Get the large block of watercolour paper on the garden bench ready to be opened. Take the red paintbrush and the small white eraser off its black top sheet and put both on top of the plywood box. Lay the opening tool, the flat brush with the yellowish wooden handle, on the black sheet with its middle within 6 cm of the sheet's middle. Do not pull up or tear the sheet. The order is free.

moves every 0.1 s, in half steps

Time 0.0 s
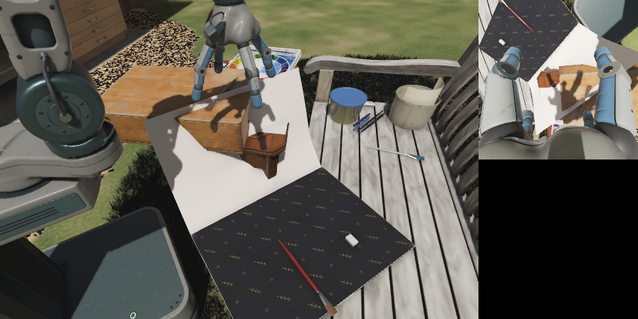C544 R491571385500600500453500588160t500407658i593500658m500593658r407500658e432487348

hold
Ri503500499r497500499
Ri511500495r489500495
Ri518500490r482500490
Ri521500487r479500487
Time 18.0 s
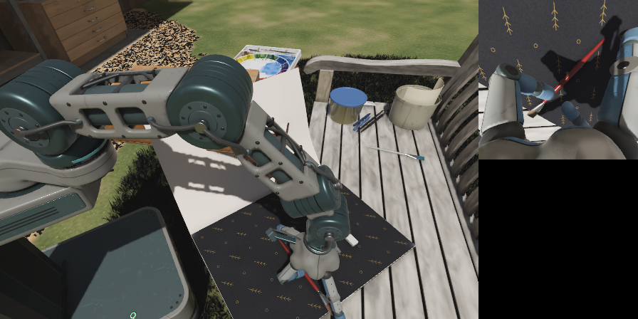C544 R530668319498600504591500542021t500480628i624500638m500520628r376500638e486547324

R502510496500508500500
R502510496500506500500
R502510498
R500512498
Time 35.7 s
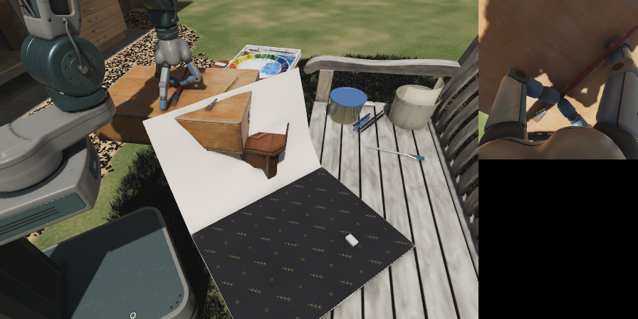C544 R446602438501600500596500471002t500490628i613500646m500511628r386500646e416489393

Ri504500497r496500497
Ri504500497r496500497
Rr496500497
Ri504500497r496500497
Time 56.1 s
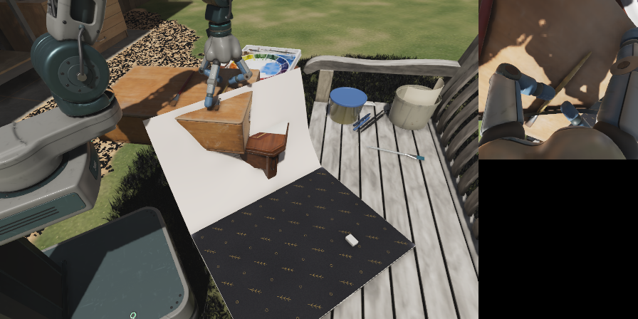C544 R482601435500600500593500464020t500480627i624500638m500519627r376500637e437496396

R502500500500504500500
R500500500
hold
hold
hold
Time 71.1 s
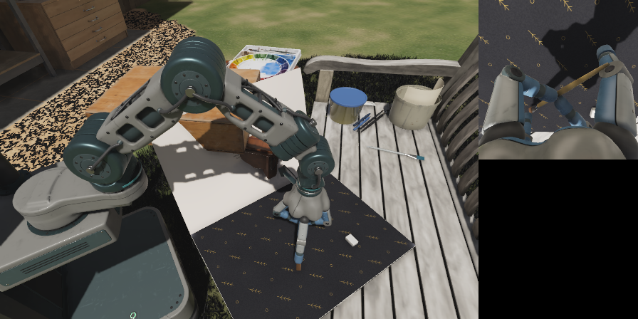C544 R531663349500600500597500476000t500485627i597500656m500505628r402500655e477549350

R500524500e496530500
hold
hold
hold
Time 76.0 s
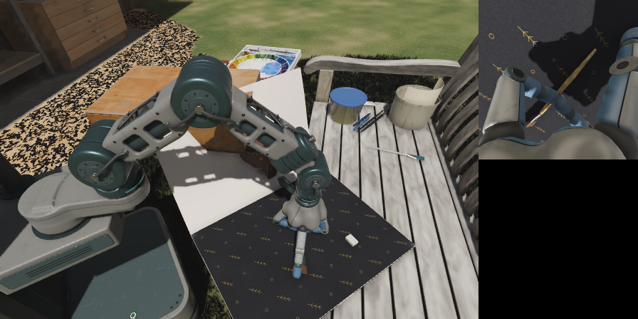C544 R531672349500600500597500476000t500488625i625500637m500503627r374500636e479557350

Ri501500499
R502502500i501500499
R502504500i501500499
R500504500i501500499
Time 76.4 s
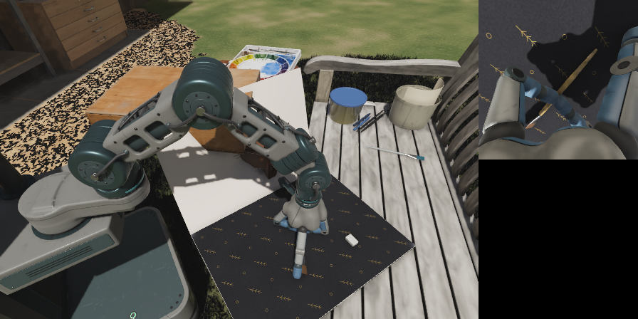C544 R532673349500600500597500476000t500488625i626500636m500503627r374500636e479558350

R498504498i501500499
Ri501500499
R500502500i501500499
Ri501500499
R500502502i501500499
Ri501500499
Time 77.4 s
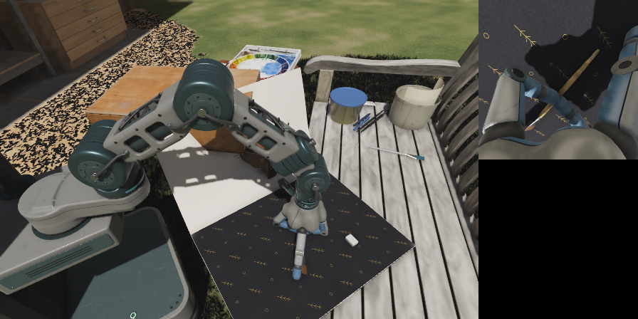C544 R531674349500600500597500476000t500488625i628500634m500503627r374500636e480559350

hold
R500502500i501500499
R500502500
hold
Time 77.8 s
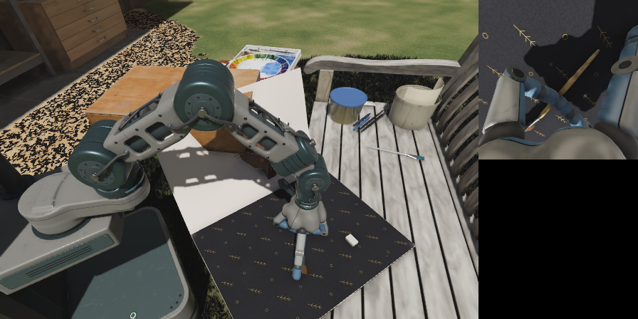C544 R531675349500600500597500476000t500488625i629500633m500503626r373500635e480559350

Ri501500499
hold
R500502500i501500499
Ri501500499
R500500500t500497502i494500506m500511501r503500503
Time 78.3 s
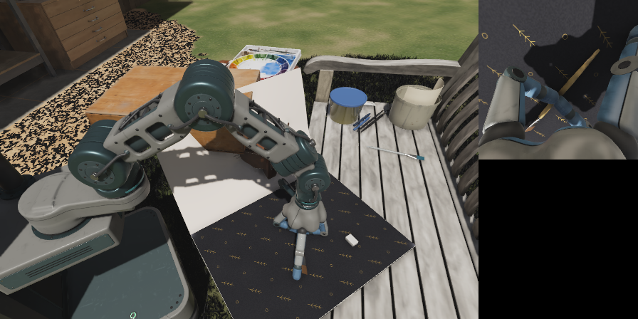C544 R531675349500600500597500476000t500488625i630500632m500503626r373500635e480559350

R500490500t500490502m500521504
R500476500t500489502i495500505m500519502r504500504
R504464498m500512500r502500502
R510460496500498500500m500504499
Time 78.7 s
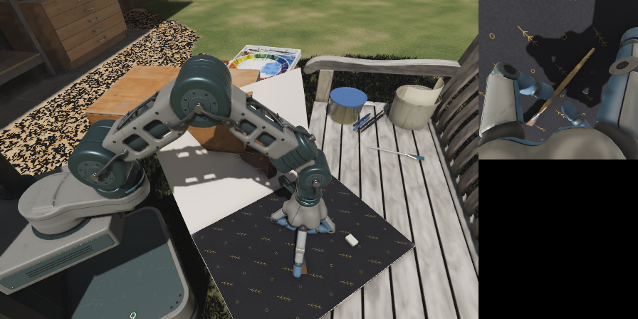C544 R532670349500600500597500476026t500477628i624500638m500523628r377500639e479556350

R518460495500490498500m500501499r499500499
R528462495502480496500
R536468493502474496500
R544474492502468494500
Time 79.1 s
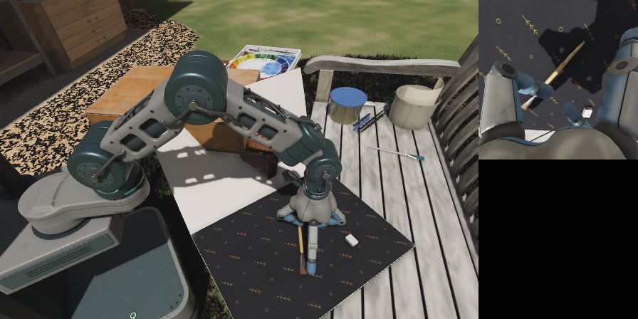C544 R537663348502600501599498488028t500476628i624500638m500523628r376500638e478555348

R550484492502466494500
R553490486502466494500
R555494486502464492500
R556496488504464492500
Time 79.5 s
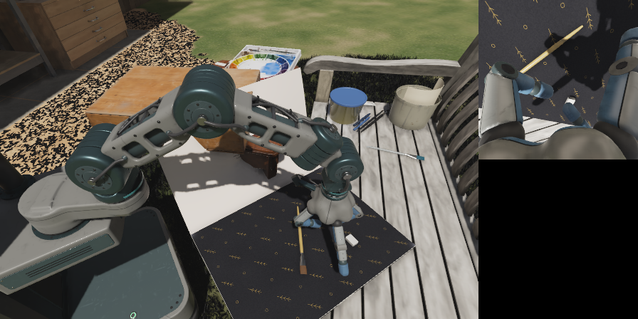C544 R548660345506600504599493513028t500476628i624500638m500523627r376500638e481560345

R556500490504466492500
R554504488504466492500
R550508490502468492500
R544516492502470492500
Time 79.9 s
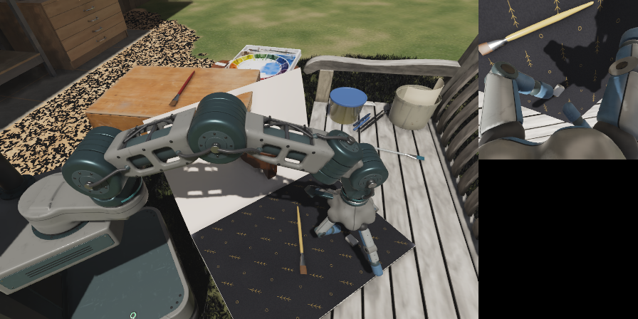C544 R559661343509599508592488537028t500476628i624500638m500523627r376500638e486572340

R536524493502476494500
R526532493502482496500
R516536495502490496500
R508532498
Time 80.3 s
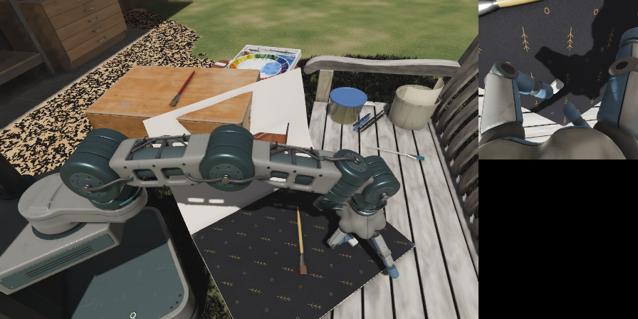C544 R565667342511599511586485550028t500476628i624500638m500523627r376500638e488586337

R504518500
hold
hold
hold
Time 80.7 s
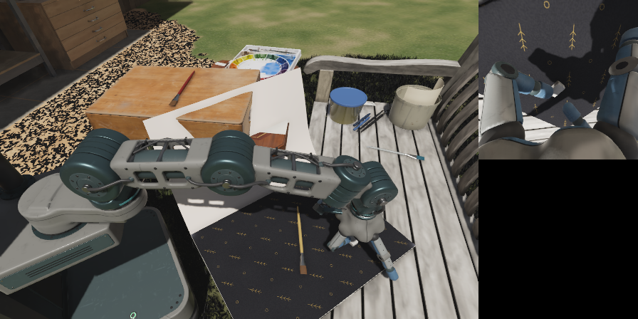C544 R565669342511599511585485550028t500476628i624500638m500524627r376500638e488588337

hold
R502502500
R502508500
R500512502
R500512502
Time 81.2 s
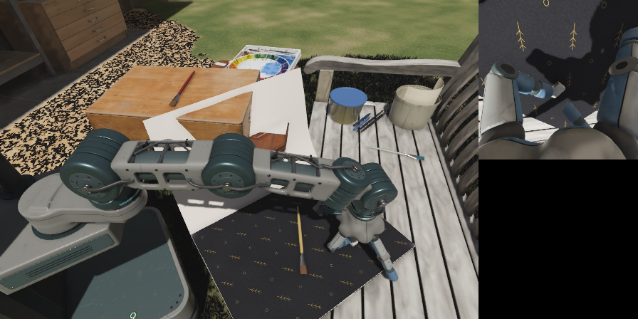C544 R565670342511599511586485549028t500476628i624500638m500523627r376500638e488589337

R504512502
R504512500
R500514500
R498510502
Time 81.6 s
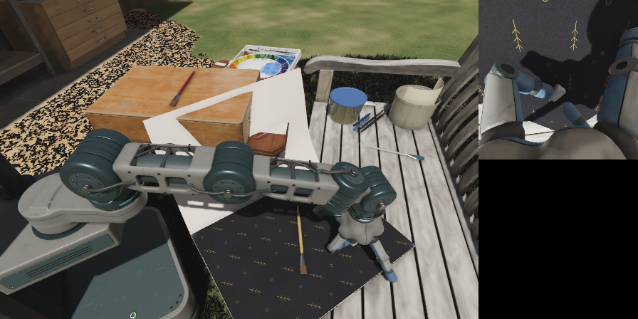C544 R566673343511599511585485550028t500476628i624500638m500523627r376500638e488594337

R500510502
R500506500
R500506500
R500504500
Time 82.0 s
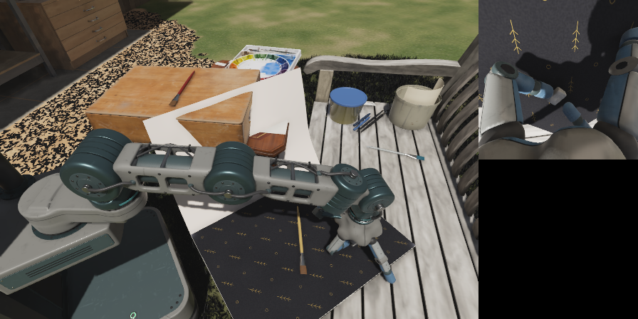C544 R566674343511599511586484549028t500476628i624500638m500523627r376500638e488595337

R500506502
R500504500e498520500
R500504500
R500506500
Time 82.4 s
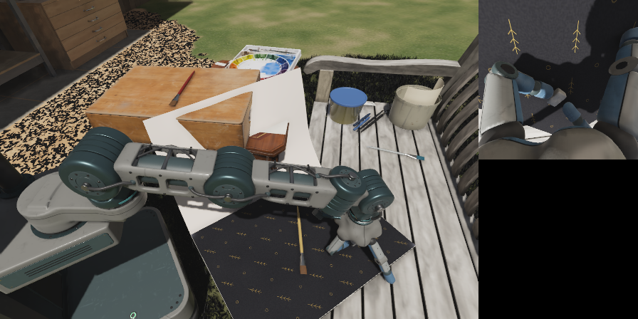C544 R566675343511599511586484549028t500476628i624500638m500523627r376500638e488598337

R500506500
R500500500
hold
hold
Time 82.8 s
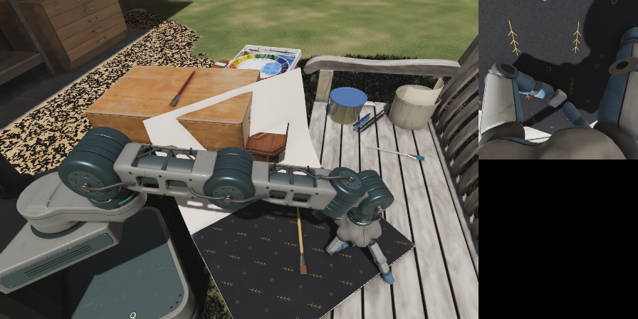C544 R565676343511599512586485549028t500476628i625500637m500523627r376500638e488598337

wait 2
Ri499500501
hold
R500502500
R500504500
R500504500498500500500
R500506500i498500502
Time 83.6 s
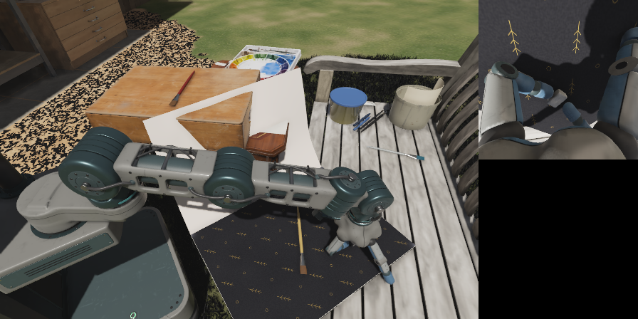C544 R565676343511599511586485549028t500477627i625500637m500523627r376500638e488598337

hold
hold
hold
Rt500505500i499500501m500495500
hold
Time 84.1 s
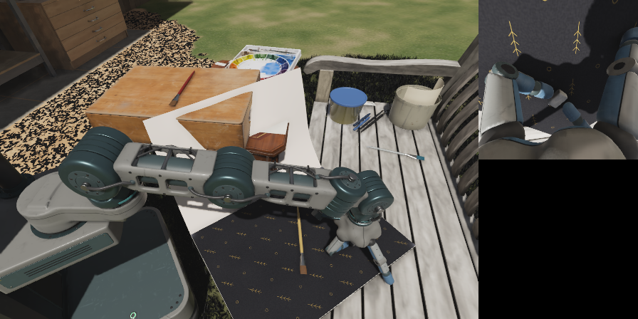C544 R565676343511599512586485549026t500478627i625500637m500523627r376500638e488598337

Rt500505500m500495500
Rt500505500m500495500
Rt500505500m500499500
R502506502t500501499m500498498r501500501
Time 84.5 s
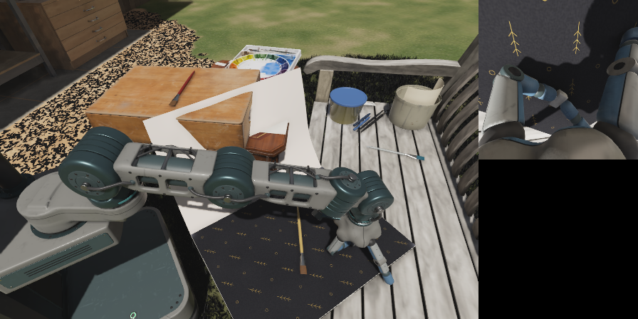C544 R565676343511599512586485549015t500484628i625500637m500518628r376500638e488598337

R502508502t500502498i496500504m500495497r505500505
Ri493500507r507500506
Rm500495497
Rr507500506
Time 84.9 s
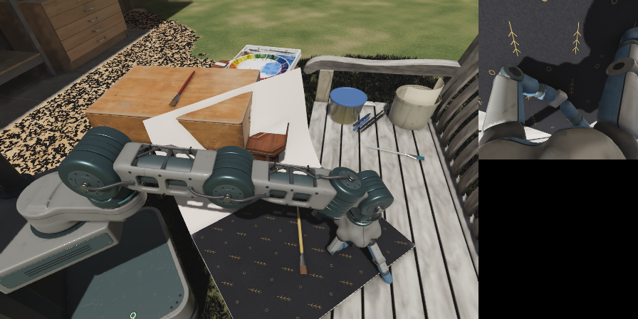C544 R565676343511599512586484549015t500484628i624500638m500518628r379500641e488597337

hold
Ri492500507r507500505
hold
hold
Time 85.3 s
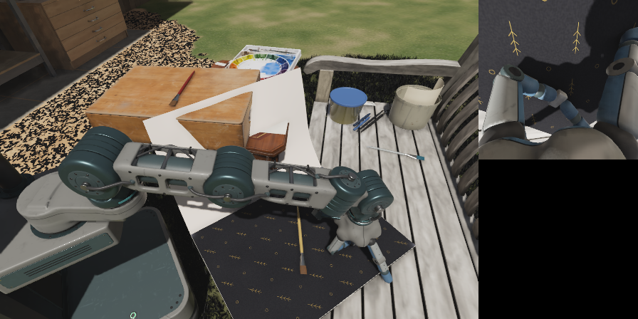C544 R565675343511599511586484549015t500484628i624500638m500518628r380500642e488597337

R502506500r507500505
R500502500e502490502
R500496500e502474502
R500492500i492500506r507500505
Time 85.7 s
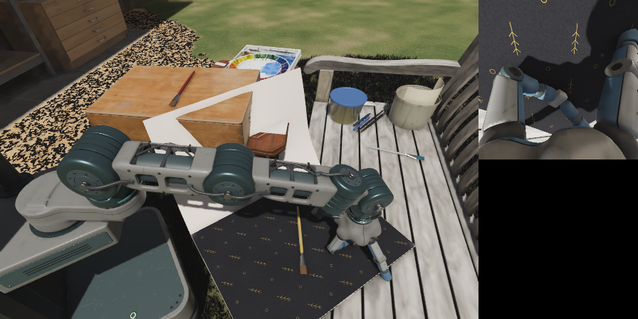C544 R565675343511599511585485550015t500484628i621500641m500518628r383500644e488595337

R500488500i492500506r507500505
R498482500i493500505r507500505
R498480500i493500505r507500504
R498480502i493500505r507500504
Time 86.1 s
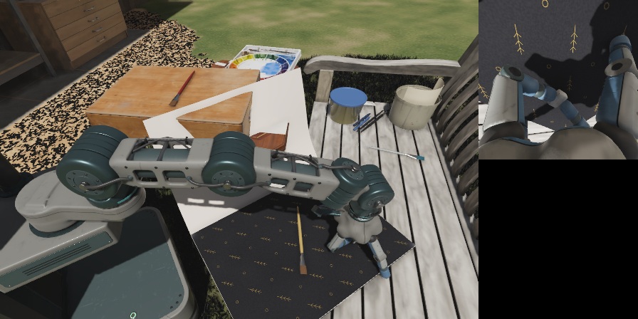C544 R565672343511599511586485550015t500484628i613500647m500518628r389500648e488588337

R500480502i493500505r506500504
R500480502i493500504
R500488500r503500502
Rr504500502
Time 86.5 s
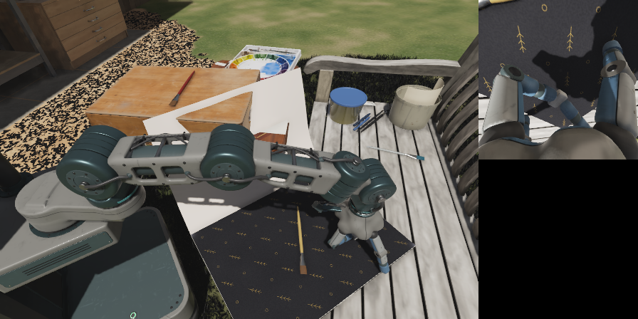C544 R565668343511599511585485550015t500484628i605500652m500518628r395500652e488584337

Ri497500501
hold
hold
R500496500
R500488500e500488498
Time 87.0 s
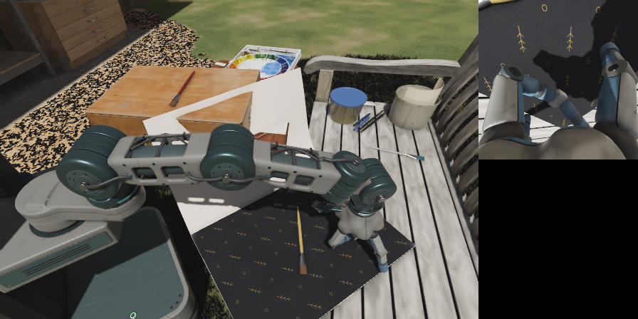C544 R565668343511599511585485550015t500484628i602500653m500518628r398500653e488584337

R498474500
R498460500e500462498
R500464500e500468502
R502462500e500466502
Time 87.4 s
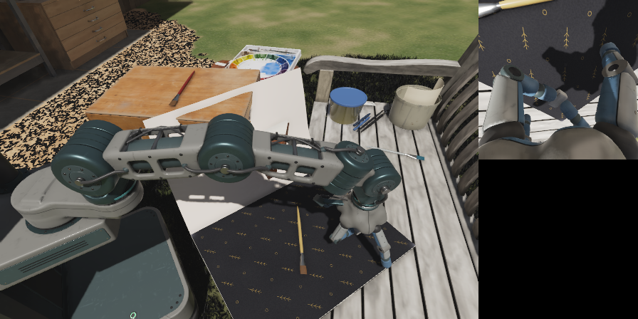C544 R565661343512599511585485550015t500484628i602500653m500518628r398500653e488578337

R498464500e502462500
R500462500e500462500
R500462500e500462500
R500460502e502462500
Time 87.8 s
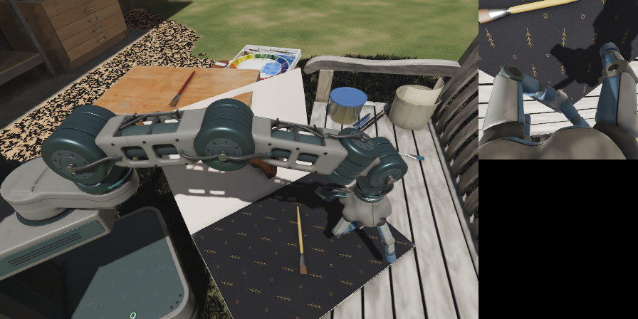C544 R565653343511599511586485550015t500484628i602500653m500518628r398500653e488570337

R500458500e500460500
R500462500e500462498
R500462500e500462500
R500464500e500464500
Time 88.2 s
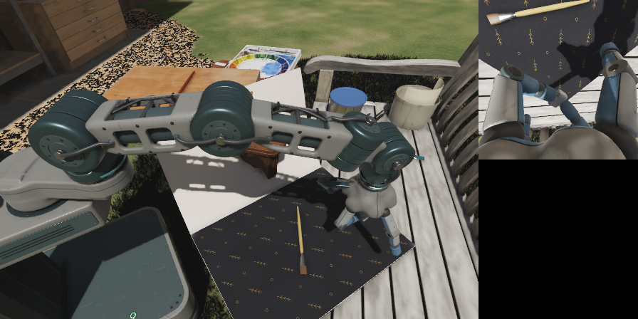C544 R565645343511599511585485550015t500484628i602500653m500518628r398500653e488562337

R500464500e500464500
R500462500e500462500
R500458500e500460500
R500464500e500464500
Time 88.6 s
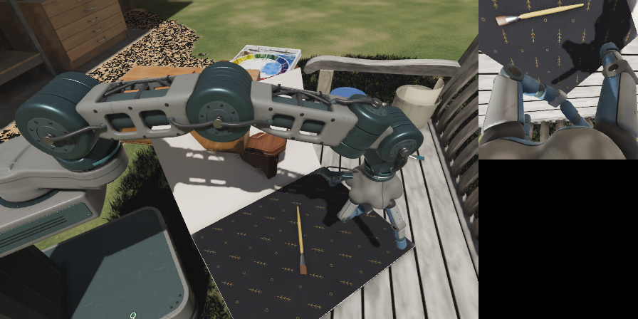C544 R565637343511599511586485550015t500484628i602500653m500518628r398500653e488554337

R500466500e500466500
R500474500e500470500
R498486500
R500496500
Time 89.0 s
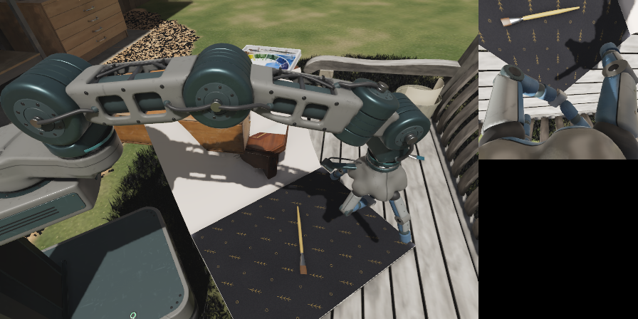C544 R565632343511599511585485550015t500484628i602500653m500518628r398500653e488548337

R500500500
hold
hold
hold
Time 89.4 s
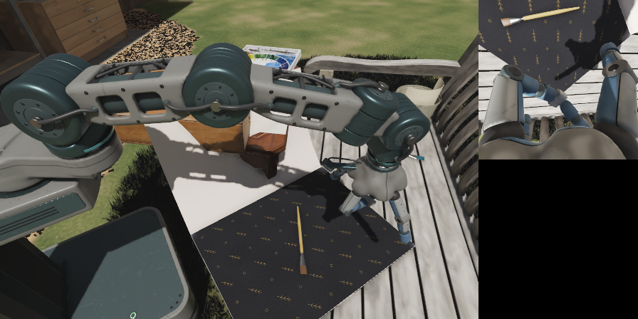C544 R565632343511599511586485550015t500484628i602500653m500518628r398500653e488548337

R494478500
R490458500
R488442498
R486440497
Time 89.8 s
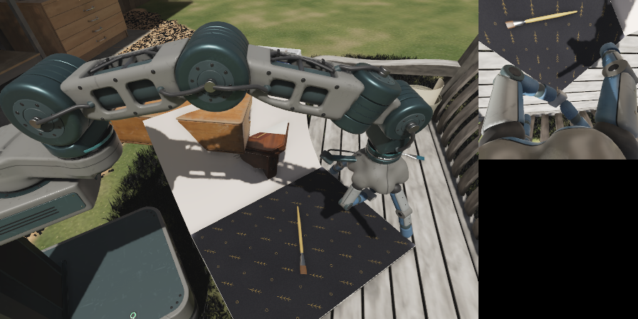C544 R563625343512599511585485550015t500484628i602500653m500518628r398500653e487539337

R484432499500502502500
R480428501500504502500
R476426505500508500500
R472426507500512500500
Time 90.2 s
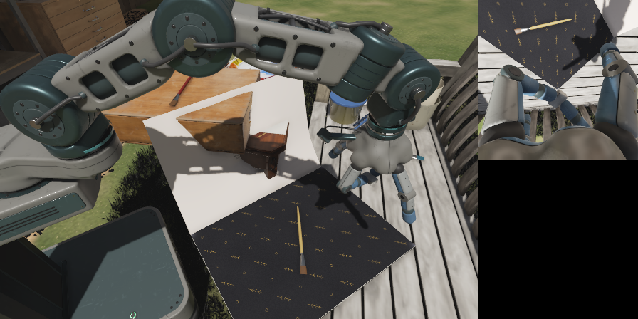C544 R559610343512599510587484547015t500484628i602500653m500518628r398500653e483525337

R465424513500514502500
R459422520500516502500
R453422528498516502500
R449426536498516502500
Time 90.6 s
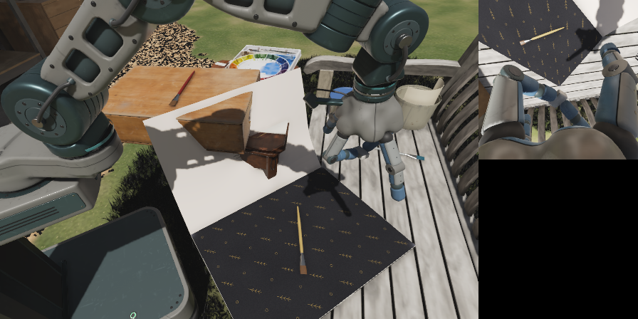C544 R551594347513599508592485537015t500484628i602500653m500518628r398500653e473510341

R442438548500516502500
R436448556500516502500
R434458564498516502500
R433466570498518502500
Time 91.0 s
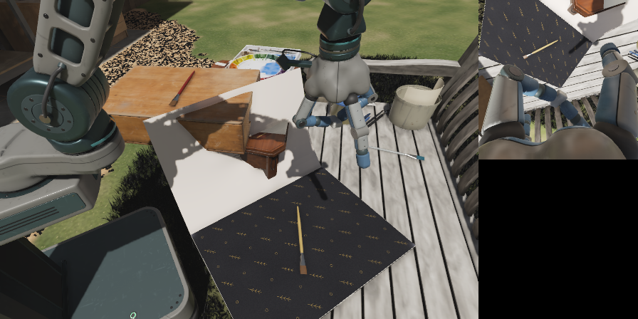C544 R538583357514599506595485526015t500484628i602500653m500518628r398500653e460498348

R433472578500518502500
R431478581500518502500
R433484582498518502500
R433490582498518502500
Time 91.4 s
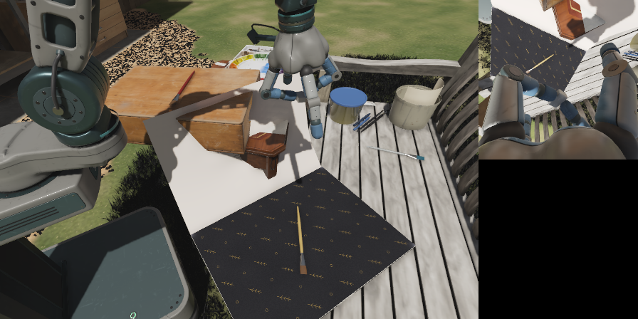C544 R524578374515599504598485513015t500484628i602500653m500518628r398500653e448492356

R435494582498518500500
R435496580498518500500
R435496582500516502500
R435498582500516502500
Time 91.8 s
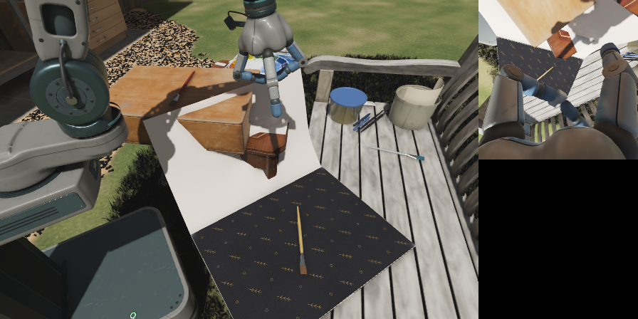C544 R511577391515599501599485500015t500484628i602500653m500518628r398500653e438489364

R435500582498518502500
R435502582498518500500
R439504578498516500500
R441506574500514502500
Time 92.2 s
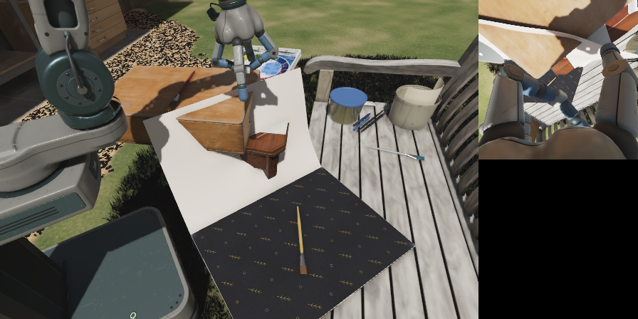C544 R497577407515599498598485487015t500484628i602500653m500518628r398500653e431488372

R443508574500514502500
R445512572500514500500
R449518568500510500500
R454526562500506500500
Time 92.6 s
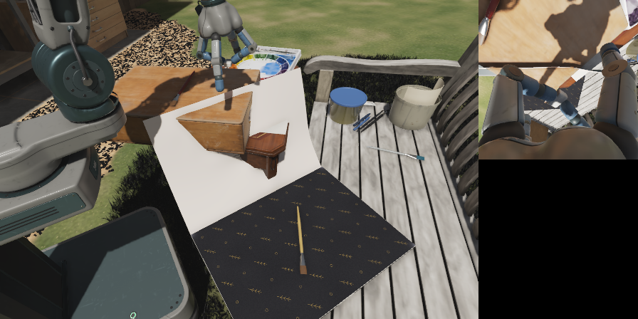C544 R486580422515599497596485478015t500484628i602500653m500517628r398500653e427488380

R458534556
R462540551500502500500
R471546539
R479552529
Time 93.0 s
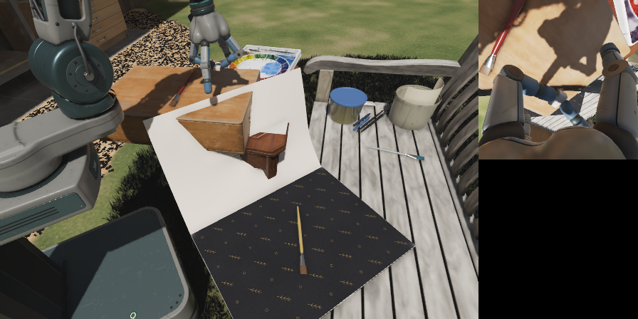C544 R478588432514599496596485476015t500484628i602500653m500517628r398500653e426490388

R487554518
R494548508
R496530502
R498510500
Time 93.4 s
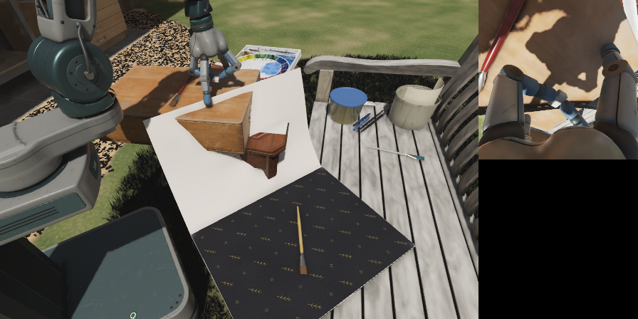C544 R476598435514599496596485476015t500484628i602500653m500517628r398500653e428492393

hold
hold
hold
Ri504500498r496500498
hold
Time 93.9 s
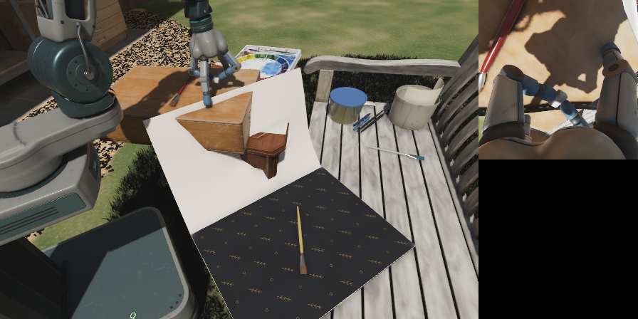C544 R476598435514599496596485476015t500484628i603500652m500517628r396500652e428492393

Ri504500498r496500498
Ri504500498r496500498
Ri504500498r496500498
Ri504500498r496500498
Ri504500497r496500497
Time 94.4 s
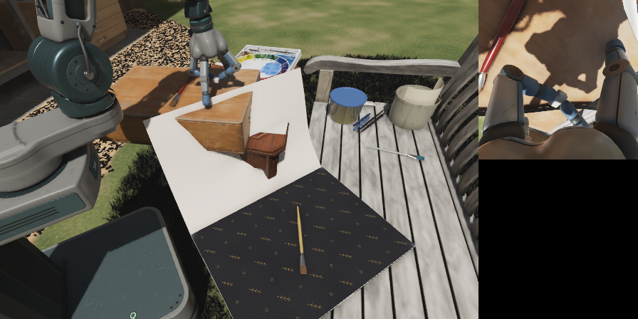C544 R476598435514599496596485476015t500484628i609500650m500517628r391500650e428492393

Ri504500497r496500498
hold
hold
R500502500
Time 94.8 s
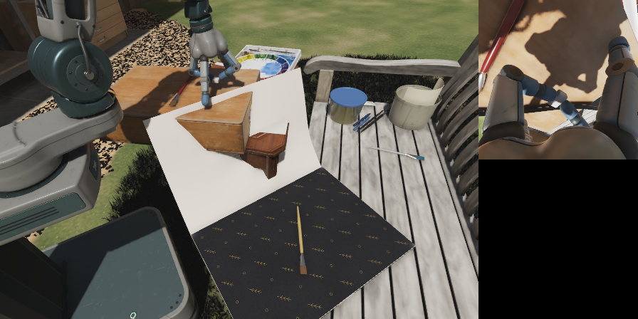C544 R476598435514599496596485476015t500484628i612500647m500517628r387500647e428492393

R500504500
R500506500
R500506500
R500506502
